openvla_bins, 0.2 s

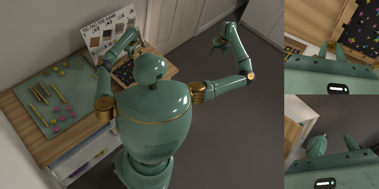R 474 -260 1585, -5 52 85, 100 -2 8, 75. L -74 -277 1734, -4 51 86, -54 71 -45, 27. Base. Camera 1386, 5 -53 -85

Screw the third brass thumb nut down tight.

128 128 128 128 128 128 174 128 127 128 126 138 145 53 128 128 128
